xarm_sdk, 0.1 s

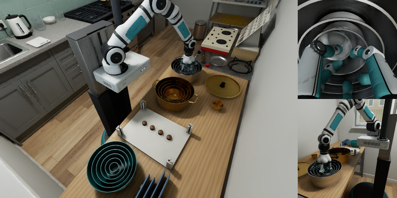R 302 537 58, 2 10 -99, 15 98 10, 39, tips 0 -29 147, 18 -5 147, 16 22 108, -16 22 108, -17 -6 147. Base. Camera 706 -472 835, -43 52 -74, 79 61 -3
arm.set_servo_cartesian([301.5, 536.9, 58.1, 174.1, 0.1, 171.2])
arm.set_gripper_position(211)
arm.move_thumb(0.0, -28.8, 146.5)
arm.move_index(17.9, -5.2, 146.5)
arm.move_middle(15.9, 22.0, 108.0)
arm.move_ring(-15.6, 21.9, 108.4)
arm.move_little(-17.5, -5.8, 146.6)
base.move(0.0, 0.0, 0.0)

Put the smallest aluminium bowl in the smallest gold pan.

arm.set_servo_cartesian([301.6, 536.9, 58.0, 174.2, 0.1, 171.1])
arm.set_gripper_position(188)
arm.move_thumb(0.0, -17.8, 146.5)
arm.move_index(17.9, -5.4, 146.5)
arm.move_middle(15.9, 21.9, 108.5)
arm.move_ring(-16.4, 21.7, 108.3)
arm.move_little(-17.9, -6.4, 147.4)
base.move(-0.1, 0.0, 0.0)
